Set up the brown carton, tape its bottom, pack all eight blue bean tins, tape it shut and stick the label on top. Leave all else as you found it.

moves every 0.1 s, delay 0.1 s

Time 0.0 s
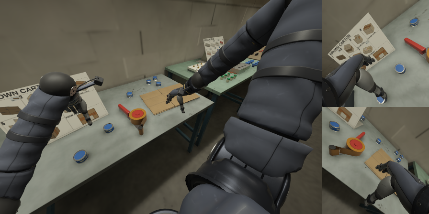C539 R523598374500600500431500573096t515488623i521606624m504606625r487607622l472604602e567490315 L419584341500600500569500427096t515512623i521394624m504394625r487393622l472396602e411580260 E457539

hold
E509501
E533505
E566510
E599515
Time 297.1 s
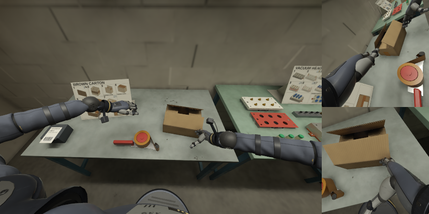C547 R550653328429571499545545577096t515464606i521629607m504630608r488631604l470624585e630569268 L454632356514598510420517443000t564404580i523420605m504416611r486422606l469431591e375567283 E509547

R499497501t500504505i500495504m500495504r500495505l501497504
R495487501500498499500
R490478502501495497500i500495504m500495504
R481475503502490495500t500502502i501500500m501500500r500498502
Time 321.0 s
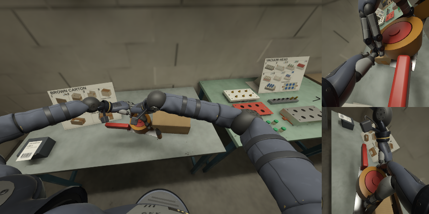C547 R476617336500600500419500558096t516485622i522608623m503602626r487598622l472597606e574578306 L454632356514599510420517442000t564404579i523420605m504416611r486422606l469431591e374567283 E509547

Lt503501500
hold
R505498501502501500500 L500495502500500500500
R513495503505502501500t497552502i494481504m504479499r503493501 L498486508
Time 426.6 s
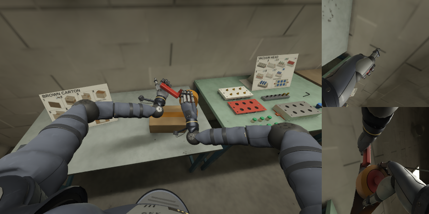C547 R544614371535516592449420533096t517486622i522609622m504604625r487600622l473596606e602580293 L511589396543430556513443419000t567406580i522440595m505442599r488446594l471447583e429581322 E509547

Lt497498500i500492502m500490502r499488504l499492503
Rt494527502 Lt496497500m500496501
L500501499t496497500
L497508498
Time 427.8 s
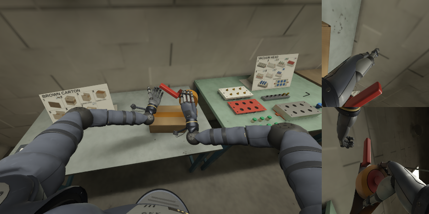C547 R544614371534515593449420532096t517486622i522607623m505604626r488600622l473597606e602580293 L497605395543430557512442420000t564404580i523419605m505416611r487421606l468432591e421588317 E509547

L477514498
L488508498
hold
hold
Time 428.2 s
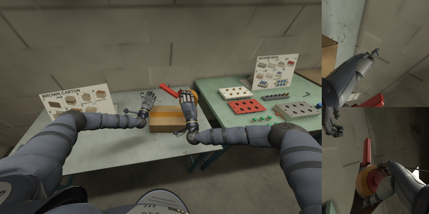C547 R544613371534515593449420532096t517486622i522607623m505604626r488600622l472597606e603580293 L487612394543430557512442420000t564404580i523419605m505416611r487421606l468432591e416588314 E509547

L500499500
hold
L499499500500499499500
L495498502499498497500
R500499499 L490497504497496495500
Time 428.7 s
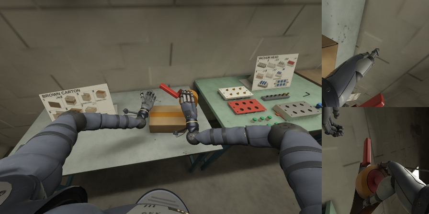C547 R544613371534515593449420532096t517486622i522607623m505604626r488600622l472597606e602580293 L486612394542430557512442420000t564404580i523419605m505416611r487421606l468432591e416589314 E509547

L485497506495493492500
L480497507493490488500
L474497508492488485500
L469498508491486483500
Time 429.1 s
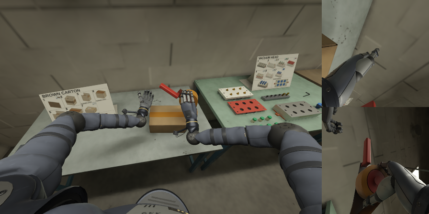C547 R544613371534515593449420532096t517486622i522607623m505604626r488600622l472598606e602580293 L480611397528430566513435425000t564404580i523419605m505416611r487421606l468432591e415589313 E509547

L465501507489484481500
L462503505487483478500e491505492
L460505502486482476500e490506491
L460508497485481475500e490505491
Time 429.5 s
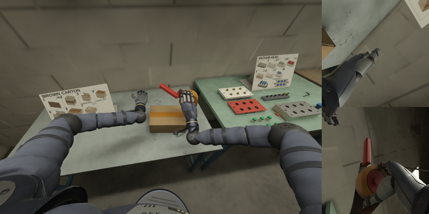C547 R544613371534515593449420532096t517486622i522607623m505604626r488600622l472598606e602580293 L463612401492439579508420440000t564404580i523419605m505416611r487421606l468432591e411590311 E509547

L462511493484481474500e490504491
L464512489483481472500e489503490
L469512485483482471500e488503489
L474510481482483471500e487503489
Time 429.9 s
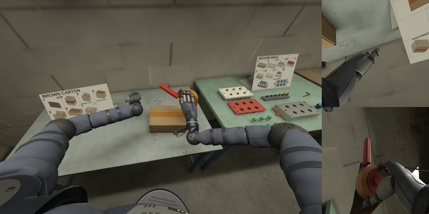C547 R544614371534515593449420532096t517486622i522607623m505604626r488600622l472598606e602580293 L445618399451471582488409460000t564404580i523419605m505416611r487421606l468432591e406592306 E509547

L480508477482484471500e487503489
L486504474482486471500e487502488
L492500472483488471500e487501488
L496496471484489471500e486500487
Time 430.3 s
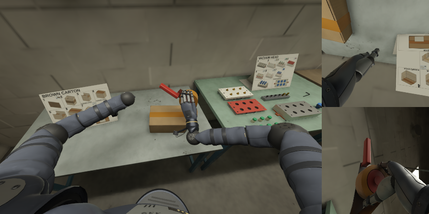C547 R544614371534515593449420532096t517486622i522607623m505604626r488600622l472598606e602580293 L436624389431518570455413479000t564404580i523419605m505416611r487421606l468432591e401593301 E509547

L499495470487488467500e484501483
L501493471491483462500e481501479
L503489472493479460500e479500476
L505482473493479462500
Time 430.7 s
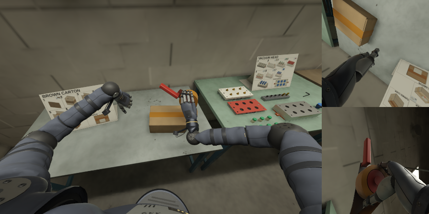C547 R544614371534515593449420532096t517486622i522607623m505604626r488600622l472598606e602580293 L435623375440563549422441481000t564404580i523419605m505416611r487421606l468432591e393594294 E509547

L506476474492481465500
Rt494528503i498473505r503491501 L507472476492483468500
L508469478492485471500e484493482
L507468480493488474500e486491484
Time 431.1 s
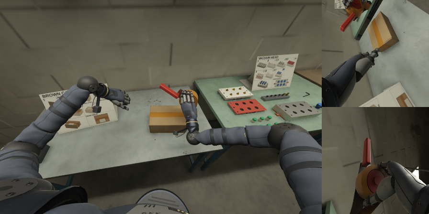C547 R544614371534515593449420532096t517486622i522607623m505604626r488600622l472598606e602580293 L439615363471592527409483461000t564404580i523419605m505416611r487421606l468432591e386592284 E509547

L506470481493490478500e488492485
L506473483493492482500e491493489
L506476486494493485500e493494492
L505480488495495488500e494495493
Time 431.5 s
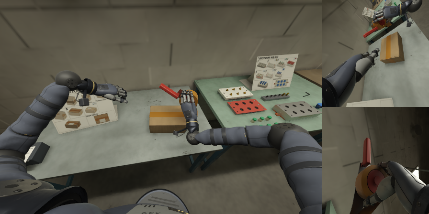C547 R544614371534515593449420532096t517486622i522607623m505604626r489600622l472598606e603580293 L443602355501599515415509448000t564404580i523419605m505416611r487421606l468432591e380589278 E509547

L504485491497497491500
L502490494498498495500
hold
L500499499
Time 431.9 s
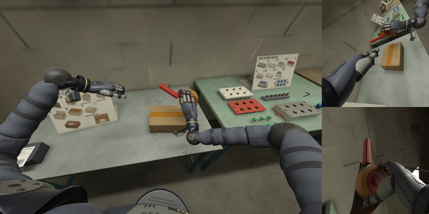C547 R544613371534515593449420532096t517486622i522607623m505604626r489600622l472598606e602580293 L445595351514598511420517442000t564404580i523419605m505416611r487421606l468432591e378587276 E509547

hold
hold
hold
B499500503
B495500512
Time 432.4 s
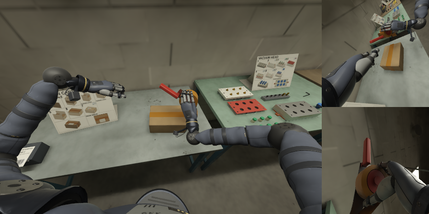C547 R544613371534515593449420532096t517486622i522607623m505604626r489600622l472598606e602580293 L445595351514599510420517442000t564404580i523419605m505416611r487421606l468432591e378587276 E509547

B491500524
L498499497 B486500536
R497497497 B482499547
R497497498 L497499497 B479499557
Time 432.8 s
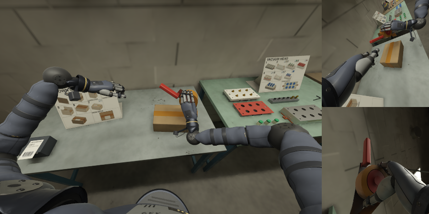C547 R544614371534515593449420532096t517485622i522607623m505604626r489600622l472598606e602580293 L445595351513599510420517442000t564404580i523419605m505416611r487421606l468432591e378587275 E509547

Rt496529503i498473505m500480501r501492501 B476499564
R499499499 B473498569
B471498575
R499498498501499500500 B470498578
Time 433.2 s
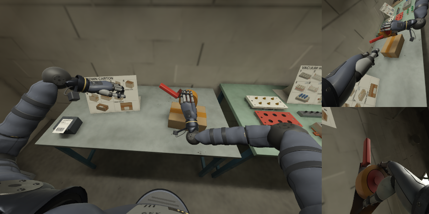C547 R543614371534515593449420532096t517486622i522607623m505604626r488600622l472598606e602580293 L445595350514599510420517442000t564404580i523419605m505416611r487421606l468432591e378587275 E509547

B470498578
L500499498 B470498578
B471498575
B473498570
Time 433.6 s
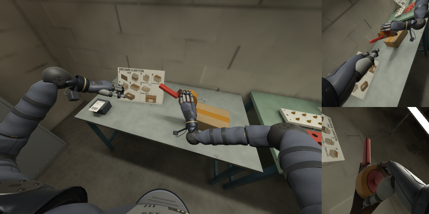C547 R543613371533515593449420531096t517486622i522607623m505604626r488600622l472598606e603580293 L445595350514599510420517442000t564404580i523419605m505416611r487421606l468432591e379587275 E509547

B475498563
B478499555
L502500500 B482499545
R502500500 L502500501500500500500 B486499535
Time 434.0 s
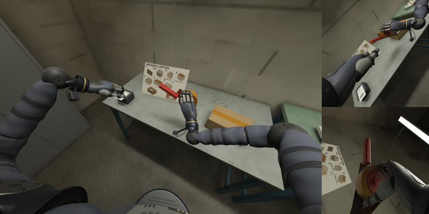C547 R543613372534515593449420531096t517486622i522607623m505604626r488600622l472598606e603580294 L445595351514599510420517442000t564404580i523419605m505416611r487421606l468432591e379587275 E509547

R503500500 B491499524
L502500501 B495500512
L503500501
R502500500
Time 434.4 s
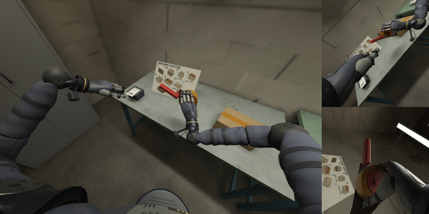C547 R544613371534515593449420531096t517486622i522607623m505604626r488600622l472598606e603580294 L445595351514598510420518442000t564404580i523419605m505416611r487421606l468432591e379587276 E509547

R501499500500501500500
hold
hold
hold
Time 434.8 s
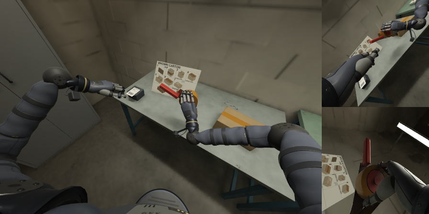C547 R544613371534515593449420532096t517486622i522607623m505604626r488600622l472598606e602580293 L445595351514599510420517442000t564404580i523419605m505416611r487421606l468432591e378587275 E509547

hold
R501501500499501501500
R505506501496504505500
R508510502493508510500
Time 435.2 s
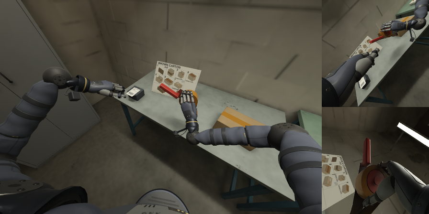C547 R544614371535516592449420533096t517486622i522607623m505604626r488600622l472598606e602581293 L445595351514599510420517442000t564404580i523419605m505416611r487421606l468432591e378587275 E509547

R510513502491510512500
R511513502491510512500
R512513503491511512500
R512512503491511512500
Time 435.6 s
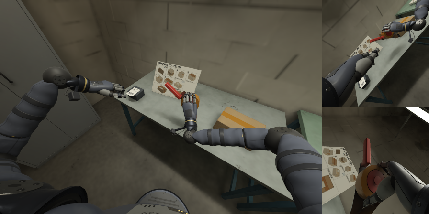C547 R548620372543533584468419548096t517486622i522607623m505604626r488600622l472598606e601585292 L445595351514599510420517442000t564404580i523419605m505416611r487421606l468432591e379587276 E509547

R511513503491510512500e496505500
R511513503491510513500
R511513503490510513500
R511513503490510512500
